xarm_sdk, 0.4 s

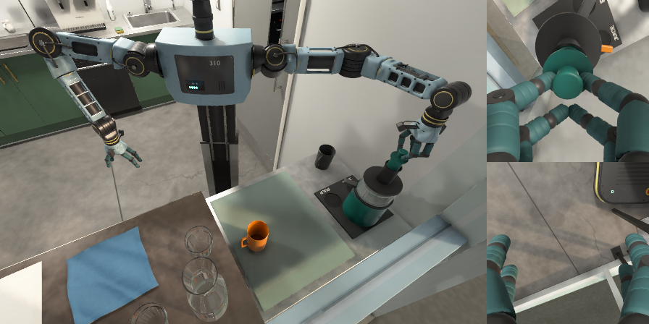R 168 -417 133, 0 0 -100, 0 100 0, 112, tips 19 -66 131, 19 66 131, -19 66 131, -19 -66 131. L 337 690 390, 1 1 -100, -100 5 -1, 20, tips 19 18 130, 19 -18 131, -19 -5 126, -19 7 127. Base. Camera 894 133 965, -66 0 -75, -1 100 1
right.set_servo_cartesian([168.4, -417.1, 132.5, 179.9, 0.0, 179.9])
right.set_gripper_position(850)
right.move_thumb(18.6, -65.9, 131.1)
right.move_index(18.6, 65.9, 131.1)
right.move_middle(-18.6, 65.8, 131.2)
right.move_ring(-18.6, -65.8, 131.2)
left.set_servo_cartesian([337.2, 690.2, 390.3, -179.5, 0.5, -92.7])
left.set_gripper_position(150)
left.move_thumb(18.6, 17.6, 130.4)
left.move_index(18.6, -18.3, 131.0)
left.move_middle(-18.6, -5.5, 126.3)
left.move_ring(-18.6, 7.0, 126.6)
base.move(0.0, 0.0, 0.0)

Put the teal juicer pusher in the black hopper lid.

right.set_servo_cartesian([168.4, -417.1, 132.6, 179.9, 0.0, 179.9])
right.move_thumb(18.6, -65.8, 131.2)
right.move_index(18.6, 65.7, 131.2)
right.move_middle(-18.6, 65.7, 131.2)
right.move_ring(-18.6, -65.7, 131.2)
left.set_servo_cartesian([337.4, 689.9, 350.3, -179.3, 0.4, -92.6])
left.set_gripper_position(37)
left.move_thumb(18.6, 5.7, 126.5)
left.move_index(18.6, 0.4, 123.9)
left.move_middle(-18.6, -0.6, 124.1)
left.move_ring(-18.6, 1.8, 124.4)
base.move(-0.1, 0.2, 0.0)
